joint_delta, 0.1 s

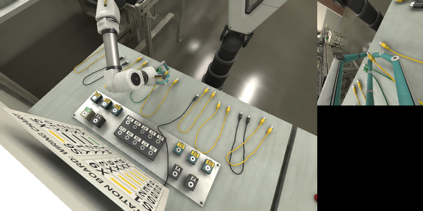R joints 76 55 -105 86 -62 102 -138, 300 -250 56, -78 17 -61, 59 -13 -79, 16, tips 0 -17 200, 11 6 202, -11 6 202. Torso joints 408. Base. Camera 772 -46 688, -40 -22 -89, -45 89 -2

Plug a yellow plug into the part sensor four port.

R514509496514497492502485t500500500i492499498m508499498 B500500500
